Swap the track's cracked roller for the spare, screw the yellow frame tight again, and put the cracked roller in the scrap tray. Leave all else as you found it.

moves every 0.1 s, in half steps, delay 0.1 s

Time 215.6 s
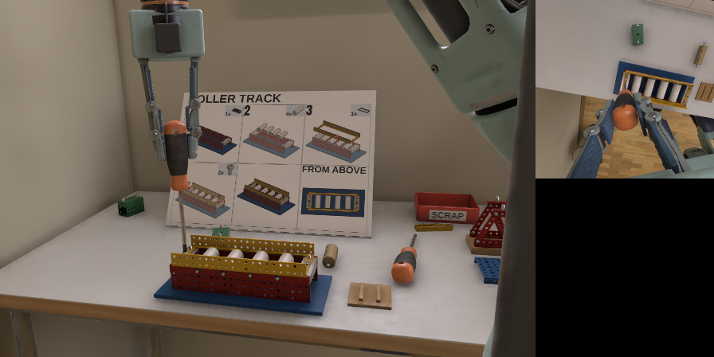C515 R464532418500600500599500511031e507455341

R500506500500614500500
R500506500500614500500e470516484
R500506500500614500500
R498506499501616498500
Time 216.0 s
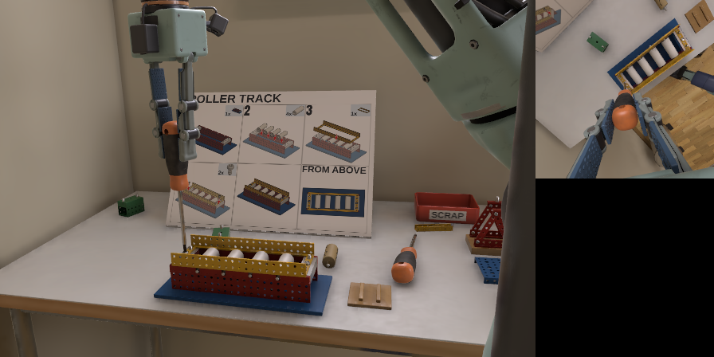C515 R465532418500600500573500431031e503458338

R498504499501606498500
R498494499501566498500
R500484500500516500500
R500484500500458500500
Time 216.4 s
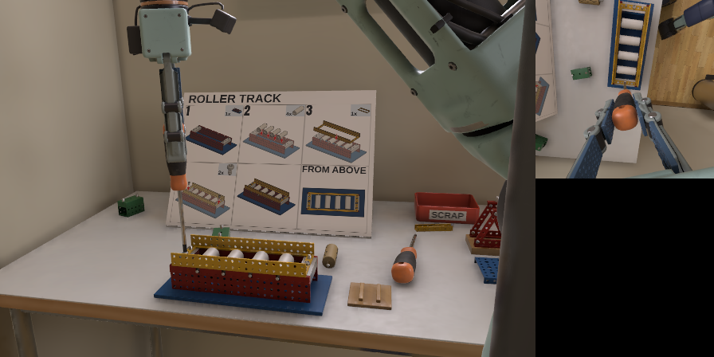C515 R465531417500600500510500401031e498461336

R501494503500410500500e520486509
R499500502499390502500
R500500500499388502500
R500498500499386502500e524488511
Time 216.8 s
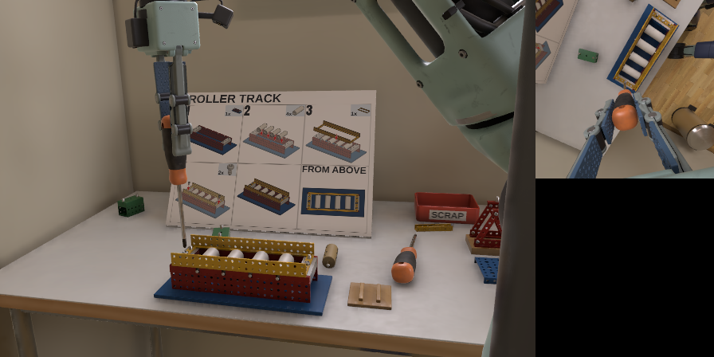C515 R464530418500600500561500421031e502458338

R498500499500386500500
R498500499500388500500
R500500500500388500500
R500500500499388502500
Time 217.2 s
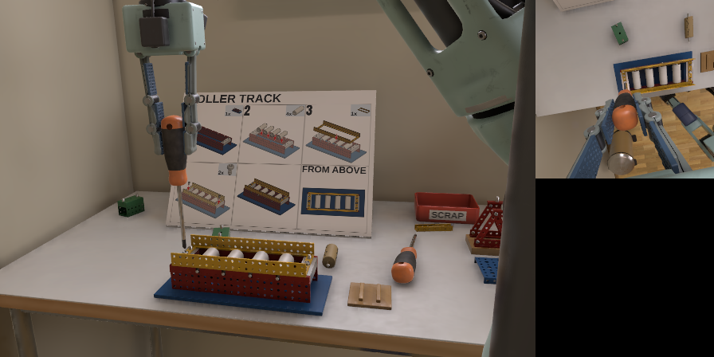C515 R464530418500600500600500496031e507455341

R498500499499388502500e516494509
R500498500500388500500
R501500498500388500500
R501500498500388500500
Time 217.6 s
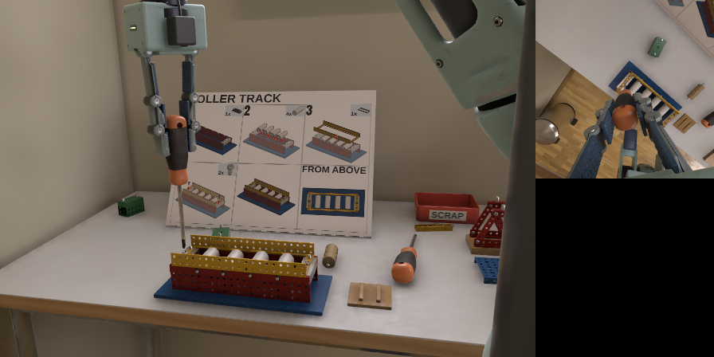C515 R464529418500600500568500573031e511454344

R501500498500388500500
R500500500500390500500e512496507
R500500500499388502500
R501500498499388502500
